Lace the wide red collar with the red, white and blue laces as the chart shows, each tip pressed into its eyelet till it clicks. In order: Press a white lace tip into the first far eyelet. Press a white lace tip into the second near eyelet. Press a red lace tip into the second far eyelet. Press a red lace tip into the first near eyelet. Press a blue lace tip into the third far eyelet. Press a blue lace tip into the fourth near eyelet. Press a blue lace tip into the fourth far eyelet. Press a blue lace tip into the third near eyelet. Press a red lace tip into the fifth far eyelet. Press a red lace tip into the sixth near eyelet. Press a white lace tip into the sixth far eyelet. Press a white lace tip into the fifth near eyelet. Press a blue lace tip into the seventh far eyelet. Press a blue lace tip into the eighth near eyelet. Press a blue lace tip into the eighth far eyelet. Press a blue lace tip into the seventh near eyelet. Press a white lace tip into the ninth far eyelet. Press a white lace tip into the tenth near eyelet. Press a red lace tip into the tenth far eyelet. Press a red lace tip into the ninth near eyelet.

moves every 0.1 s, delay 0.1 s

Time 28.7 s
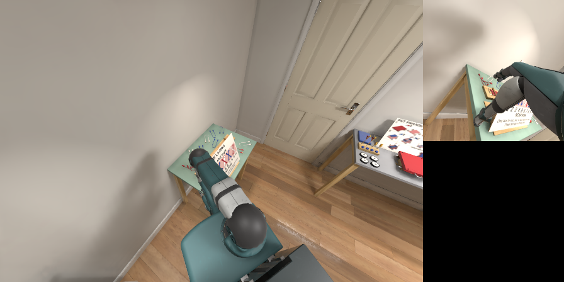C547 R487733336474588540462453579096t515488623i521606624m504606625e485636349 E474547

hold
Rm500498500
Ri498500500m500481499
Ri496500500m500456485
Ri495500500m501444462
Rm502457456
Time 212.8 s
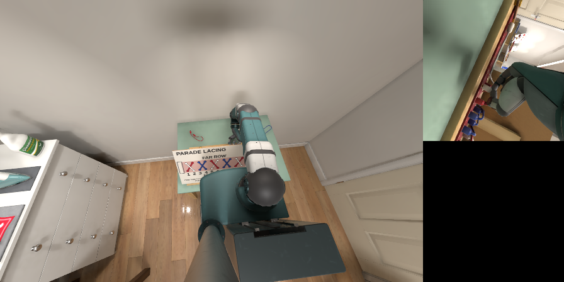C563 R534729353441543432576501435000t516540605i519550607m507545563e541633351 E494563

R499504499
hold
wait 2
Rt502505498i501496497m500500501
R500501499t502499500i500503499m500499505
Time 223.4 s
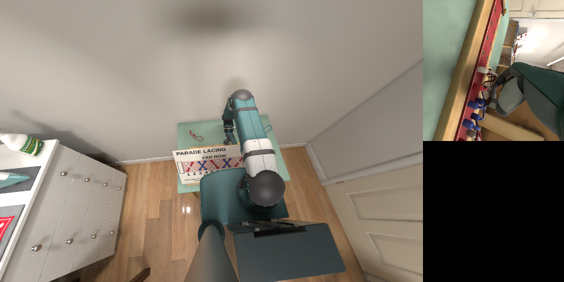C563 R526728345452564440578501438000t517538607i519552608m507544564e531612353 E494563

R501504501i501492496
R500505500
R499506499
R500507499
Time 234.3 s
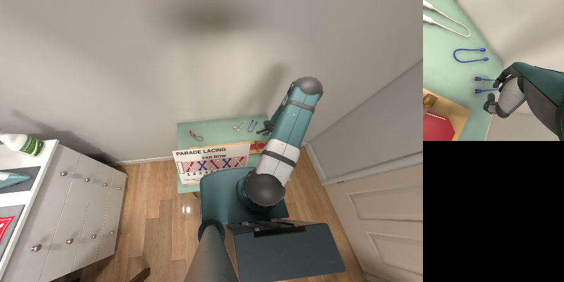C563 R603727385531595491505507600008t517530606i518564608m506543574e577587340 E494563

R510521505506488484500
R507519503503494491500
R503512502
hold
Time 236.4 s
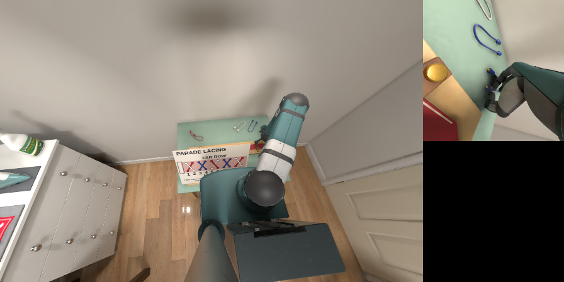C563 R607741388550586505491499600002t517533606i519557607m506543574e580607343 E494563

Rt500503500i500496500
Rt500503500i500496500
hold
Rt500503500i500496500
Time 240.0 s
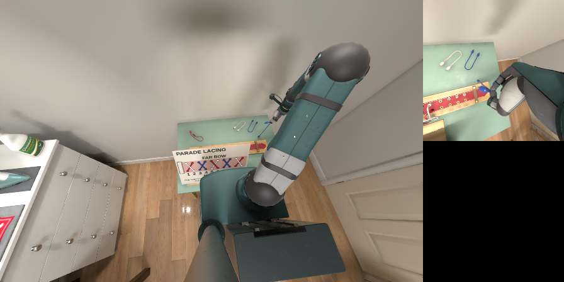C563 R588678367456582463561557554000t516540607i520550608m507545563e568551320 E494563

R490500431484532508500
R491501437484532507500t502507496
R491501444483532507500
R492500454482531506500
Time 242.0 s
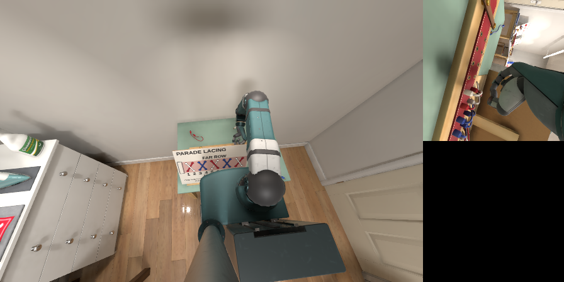C563 R539722353440555442569499428000t516542606i521550607m507545563e546615353 E494563

R502505500
hold
hold
hold
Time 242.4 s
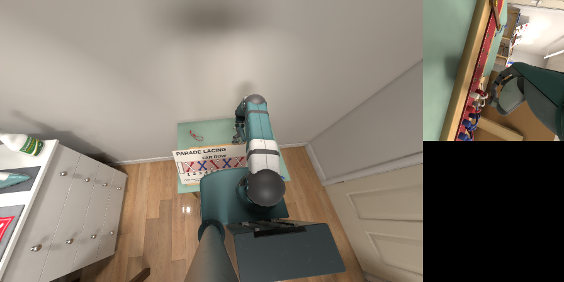C563 R539725353440555442569499428000t516542606i521550607m507545563e546619353 E494563

hold
R501499500
hold
hold
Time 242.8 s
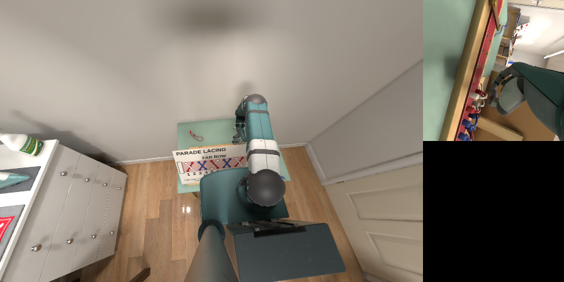C563 R539725353440555443569500427000t516542606i521550607m507545563e546619353 E494563

hold
R513497491501506497500t503505497i500495497m500500501
R528495481502513493500t502498500i499502499m500499505
R544496471504522487500t502491500i499510500m500497508
R553498464505529481500t502488502i499514501m500499507
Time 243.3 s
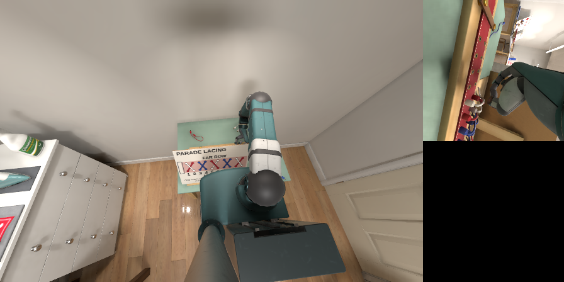C563 R545724349437559449562498422000t516541606i520551607m507545564e552614352 E494563

R555498461504534478500i498512501m499500506
R554499461502535478500t500494500m499501505
R552500463500535479500
R551500464499536479500m500500502
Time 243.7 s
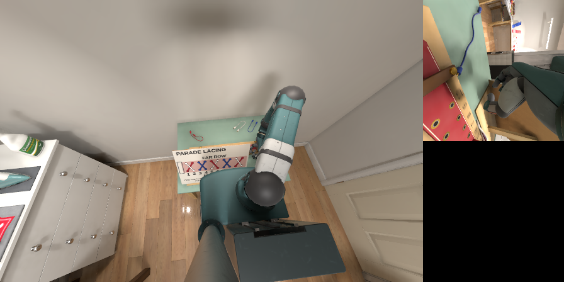C563 R568724335441579482518491402009t518530607i518564608m506544573e577600344 E494563

R550500465497536480500
R550500466496536481500
R551500466495536481500
R551502467494536482500
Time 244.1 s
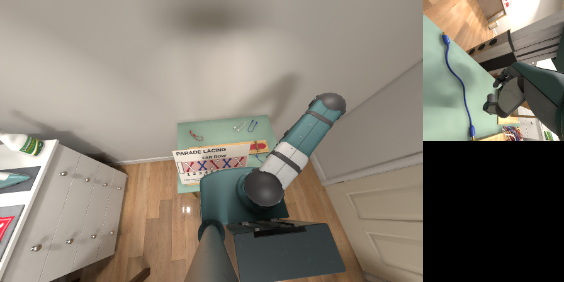C563 R591725320462592506463491407010t518529606i518565608m506544574e599593326 E494563

R546511471493533484500
R538520477494528486500
R524524486496518491500
R512521494498509495500
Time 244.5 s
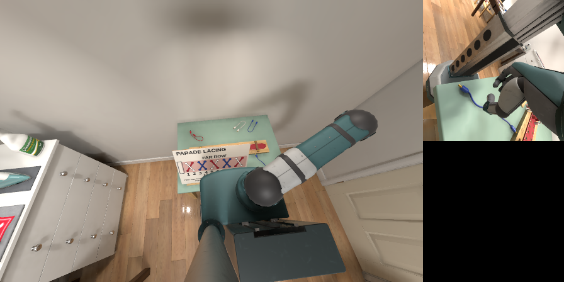C563 R612729307489599509424497436010t518529606i518565608m506544574e612594309 E494563

R504513499
hold
hold
hold
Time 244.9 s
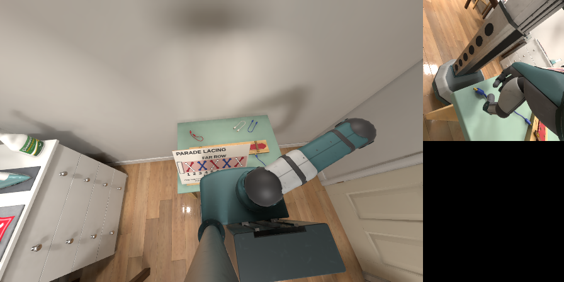C563 R615735305493599508419499442010t518529606i518565608m506544574e614599307 E494563

hold
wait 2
R499500500
hold
hold
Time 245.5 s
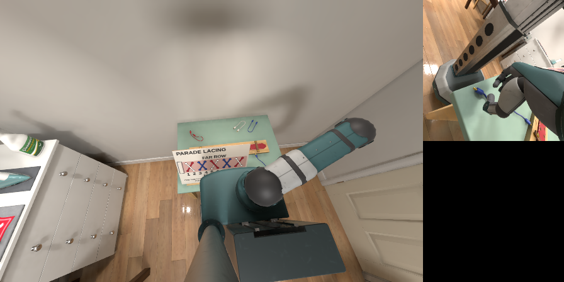C563 R615735305494599508419500442010t518529606i518565608m506544574e614599307 E494563

hold
R501506501t500505500i500495500
R502513502
R502516502i500495500
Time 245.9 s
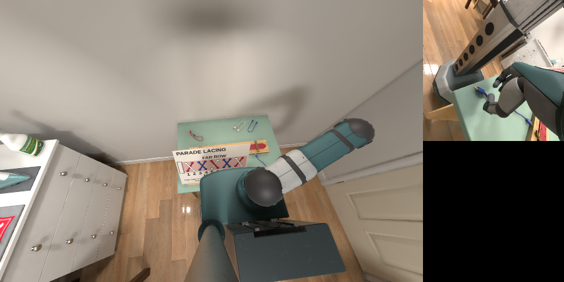C563 R615737306494599508419499442008t518531606i518563608m506544574e614600307 E494563

R502515502i501495500
R501511501t500501500i501495500
R500507500t500497500i501495500
Rt500496500i500495500
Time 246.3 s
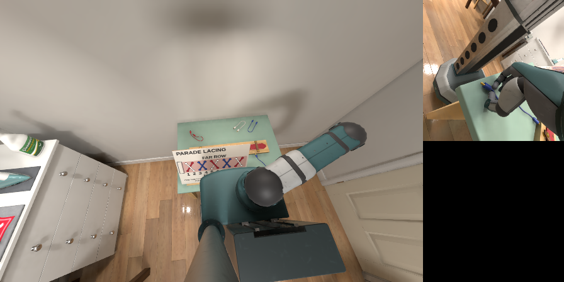C563 R616742306493599508419499442001t518534606i519557608m506544574e614606308 E494563

Ri500495500
hold
Ri501496500
Ri501496500
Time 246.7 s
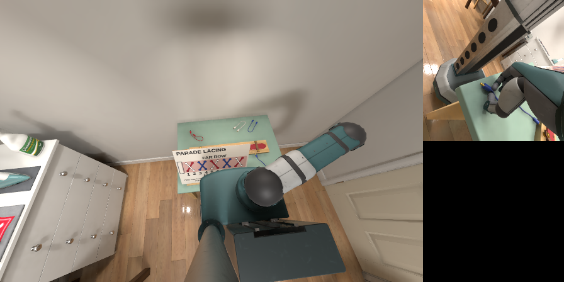C563 R616742306493599508419499442003t518530606i519553607m506543574e615606308 E494563

hold
Ri500497500
Rt500502500i499500501
Rt500505499i500498499m500500498
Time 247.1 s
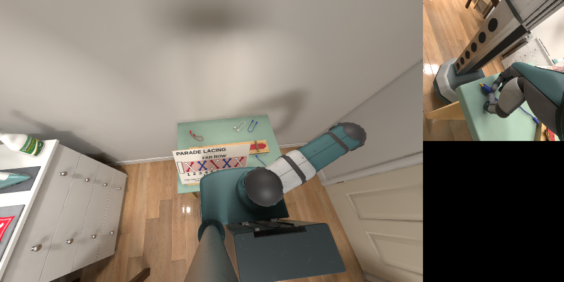C563 R616742306494599508419499442001t518530606i520549606m506544574e615606308 E494563

Rt501508497i501495497m500500497
R500499500t501508497i501494497m500500497
R500497500m500500497
R500492500t500507497i501493496m500500497
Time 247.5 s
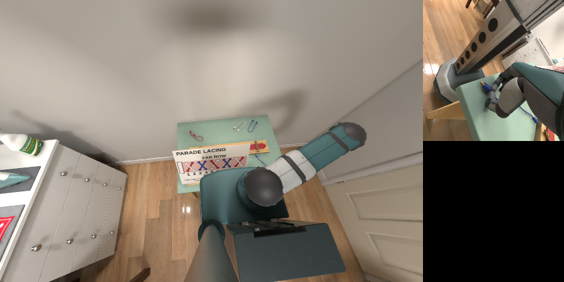C563 R616742306494599508419500442000t518535606i520549607m506544572e614606308 E494563

R500486500m500500497
R500481500t500505498i500495497m500500497
R500481500t500503499i500496498m500500497
R500488500m500500497
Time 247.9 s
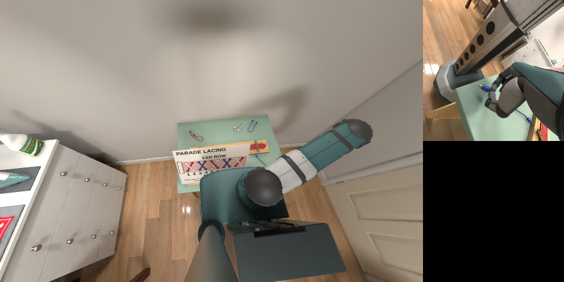C563 R616736306494599508419500442000t518535606i520549607m506544568e614601308 E494563

R500495500
Rt500504498m500501498
hold
hold
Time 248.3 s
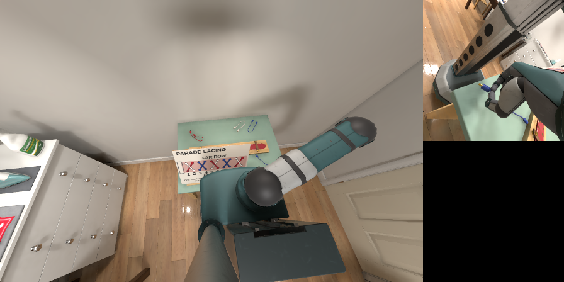C563 R616734306494599508419500442000t518535607i520549607m506544565e614598307 E494563

Ri501495497
hold
R500499500t500505498m500500499
R499488501500500500500
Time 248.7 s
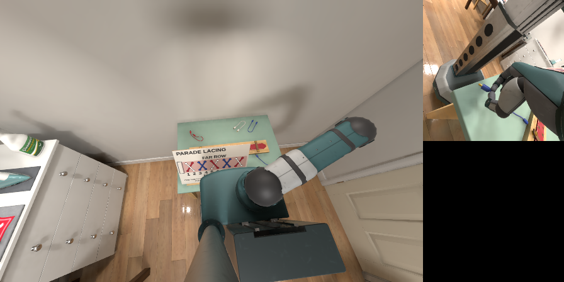C563 R616734306494599508419500442000t518535607i520549607m506545565e614598307 E494563

R498472504500499500500
R492458513501493502500m500500499
R485451523502486506500t500506497i501494496
R483446527503483508500
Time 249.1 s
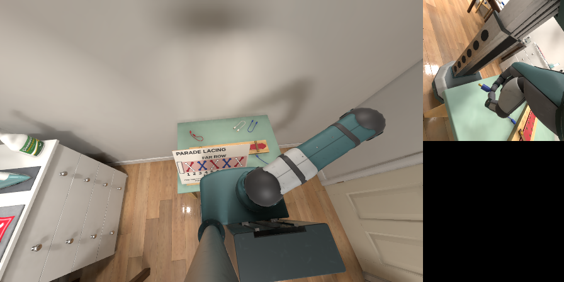C563 R613721310492599508423499436000t518535607i520549607m506545563e610589309 E494563

R485444525503483508500t500507496i501493495
R491440516503486509500t501508496i501492495
R496437507503490509500
R496444501502492509500
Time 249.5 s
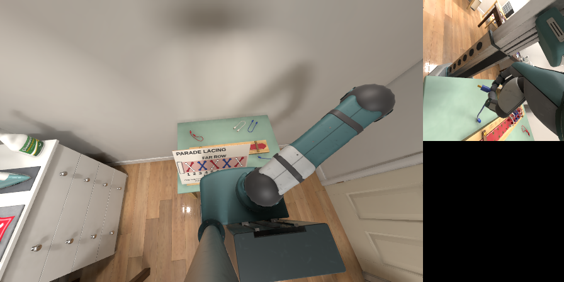C563 R608696318479597509439494421000t518535606i520548607m506545563e599571313 E494563

R493456501502492509500
R486471502502490509500
R480482504503488509500
R476491504503487510500
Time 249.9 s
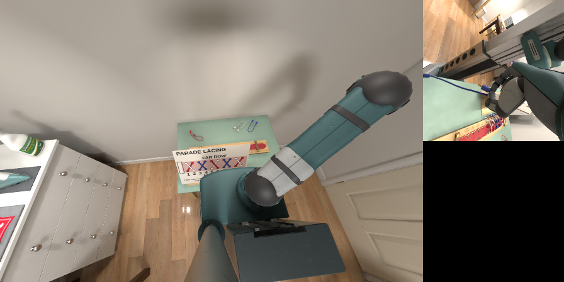C563 R603679319466594509451491413000t518535606i520548607m506545563e592559309 E494563

R475497504502487510500
R475500504502487509500
R475500504503487509500t500506497i501495496
R476500504503487509500t500504498i501496497
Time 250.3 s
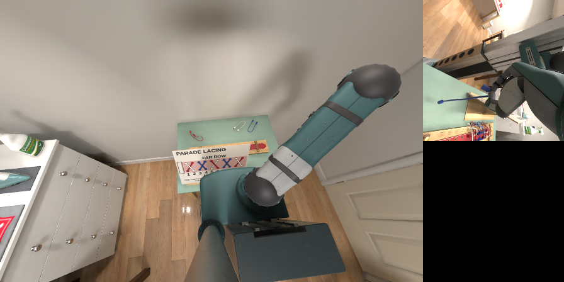C563 R591678321453588505470489405000t518535606i520548607m506545563e587558313 E494563

R478501503502487510500m500500501
R484513503502489510500
R490528503502491510500m500500502
R485538511502488510500
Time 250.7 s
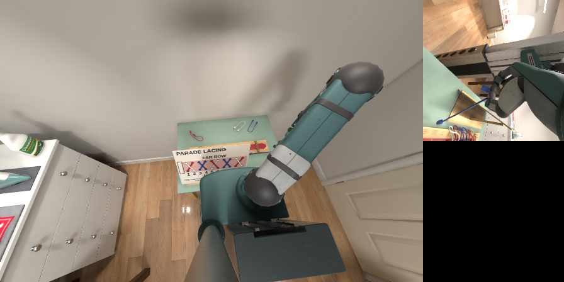C563 R583681322441581498489490401000t518535606i521548607m506545564e585561319 E494563

R475540522502482509500
R464534532501477509500t500505498i500495497
R457527537501474509500t500506497i500494496m500500499
R457524537501474510500t500507497m500500498
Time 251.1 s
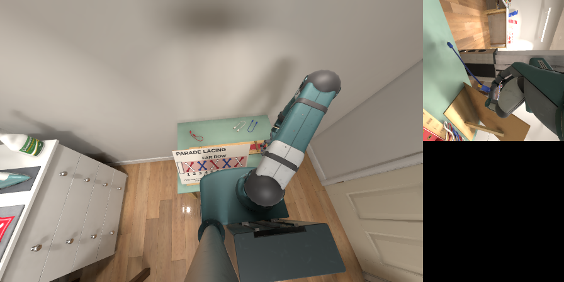C563 R570696332433571480519491402000t518535606i521548607m506545565e580577333 E494563

R458525536500476510500i500493495
R459527536499478510500t501508496i501492495
R460529535498479510500
R464536527498482510500
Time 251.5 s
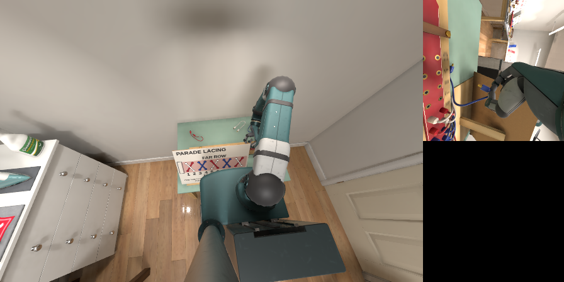C563 R552707346435561455553495415000t518535606i520548607m506545563e561593348 E494563

R469543518498485510500
R481539509499491507500
R493530503500496503500
R500517501
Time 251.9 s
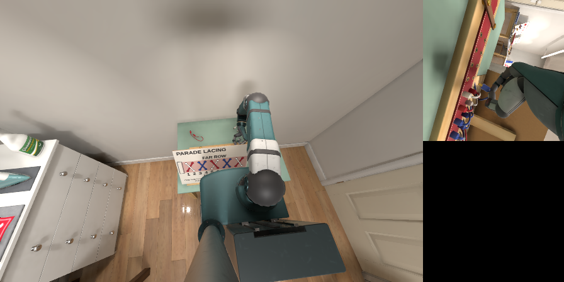C563 R540722352438552441569499427000t518535606i520548607m506545563e547617352 E494563

Rt500507497i501494496
Rt500505498i501495497
Rt500504498i501496497
Rm500500501
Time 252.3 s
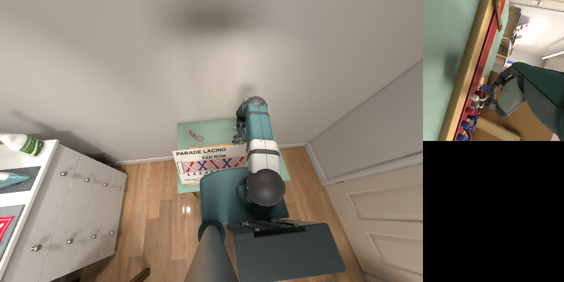C563 R540725353438552441569500427000t518535607i520548608m506545563e547621352 E494563

Ri500496497
Rm500500502
hold
hold
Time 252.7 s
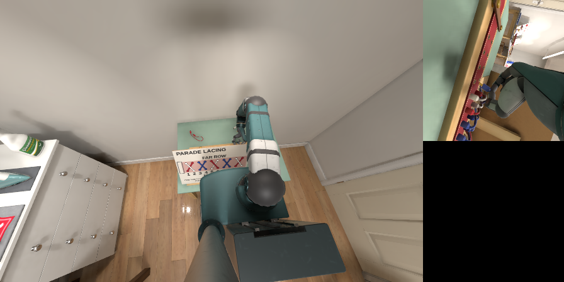C563 R540725353438552441569500427000t518535607i520548607m506545564e547621352 E494563

hold
hold
hold
R499502499
R498504498t500505498
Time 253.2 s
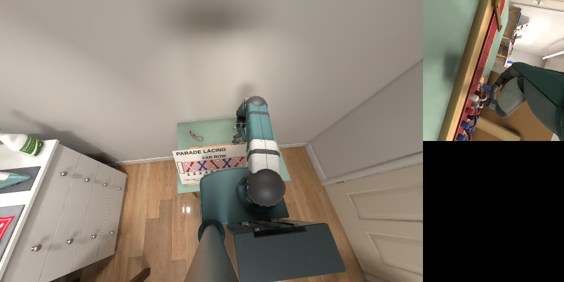C563 R540725353438552441569500427000t518535607i520548607m506545565e547621352 E494563

R499506499
R500507500i501495497m500500499
R500506499500500500500
R500504499
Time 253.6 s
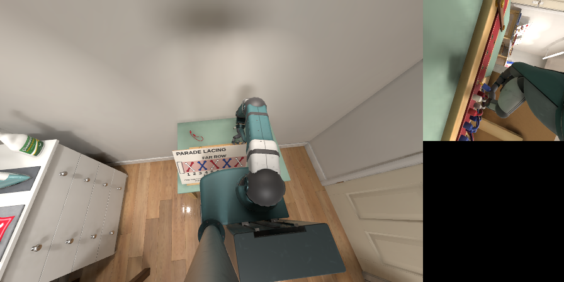C563 R540727352438552441569500427000t518535607i520548607m506545565e547623352 E494563

R500502500m500500499
Ri501496497
R500501501t500504498
Rt500505498i501495497m500500501
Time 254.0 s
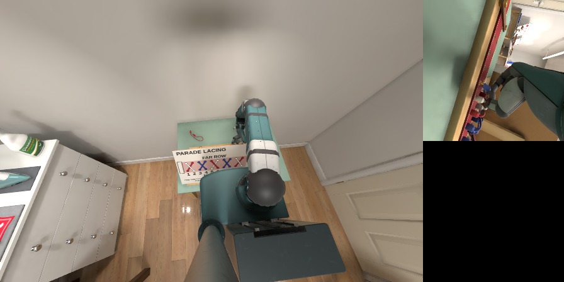C563 R540728352438552441569500428000t518535607i520548608m506545563e547624352 E494563

R503501501500501500500t500506497i501494496m500501500
R505501502t500507497
R506502503500502500500i501493495m500500499
R506502504t501508496
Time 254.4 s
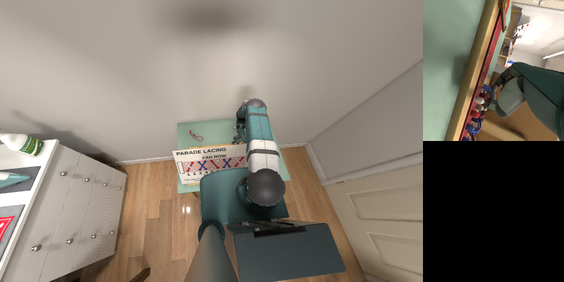C563 R541728353438552442568500427000t518535607i520549607m506545563e548625352 E494563

R504503503500501500500i502492495
R502504501
R500506500
R500507499
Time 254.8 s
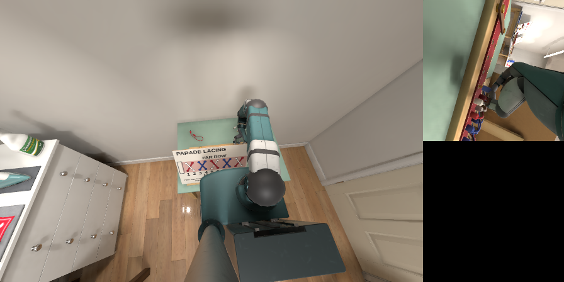C563 R542728354437553443567500426000t517535606i519549608m506545563e549625352 E494563

R500507499
R501507500
R501508500
R500508501
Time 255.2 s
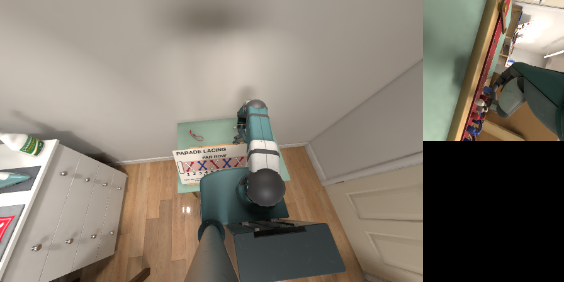C563 R542729353437553443567500426000t515536605i519549608m506545563e549626352 E494563

hold
hold
hold
hold
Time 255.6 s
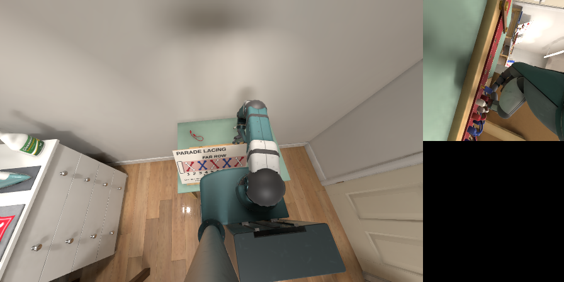C563 R542730353437553443567499426000t513536605i519549608m506545563e548626352 E494563

hold
hold
hold
R501503503
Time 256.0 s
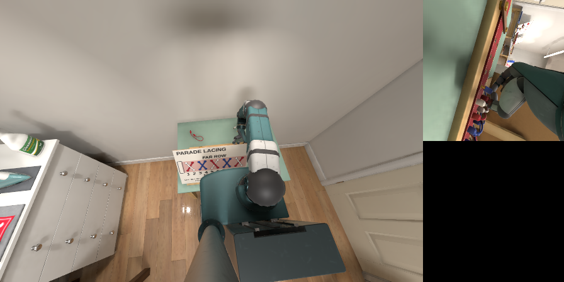C563 R542730353437553443567499426000t513536605i519549608m506545563e548626352 E494563

R501499502
R499494501499499501500
R496490499499498501500
R495491498t503506498i501494496
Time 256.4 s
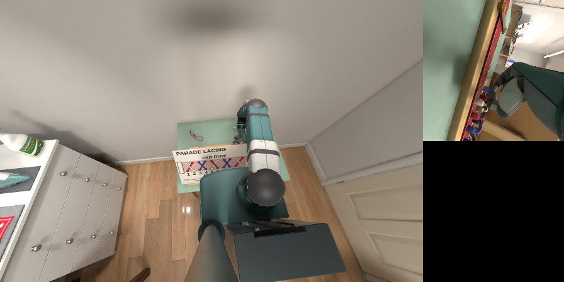C563 R541728353437553443568500426000t515536605i520548607m506545563e548624352 E494563

R496496498500499500500t503504499i501496497
Rt503503499i501497497m500500501
hold
R500500500m500500502
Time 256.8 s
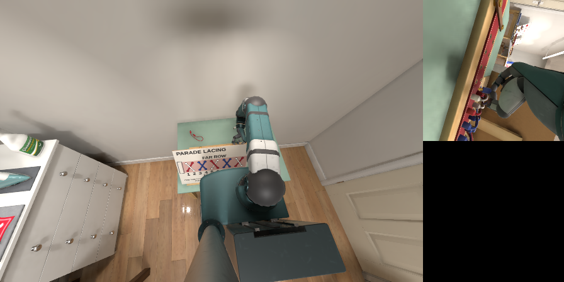C563 R540726352438553441569500427000t515536606i520547607m506545563e547622352 E494563

hold
Ri499496498
hold
R502502497500501500500
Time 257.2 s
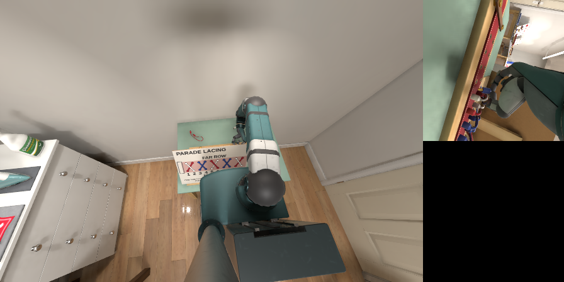C563 R540726352438552441569500427000t516536606i521548607m506545565e547622352 E494563

R507506491500503500500
R508507490
hold
R501501499
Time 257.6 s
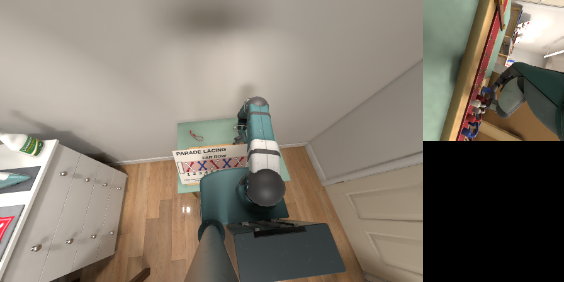C563 R542728350437552443567500426000t516536606i520548607m506545565e549622352 E494563

R500500500500500500500
hold
R500499501
R498498504
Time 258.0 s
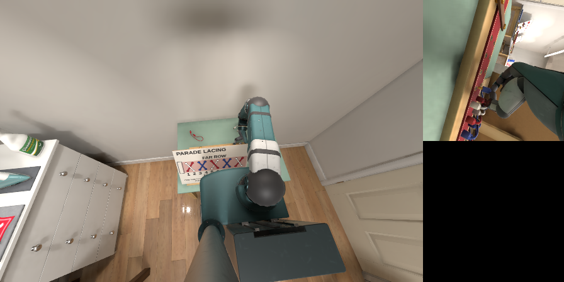C563 R542728349436552443566500425000t516536606i520548607m506545565e549622352 E494563

R498498505500499500500
R499499503
hold
hold
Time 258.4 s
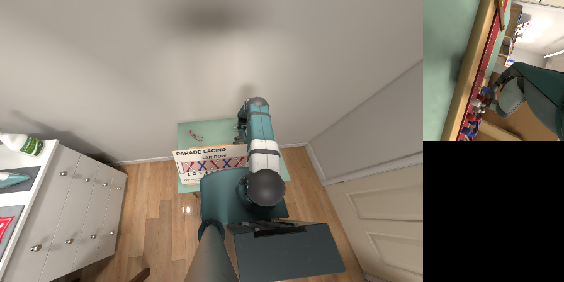C563 R542727351437552443567500426000t516536606i520548607m506545565e549622352 E494563

hold
hold
R500502500
R501504500
R501504500
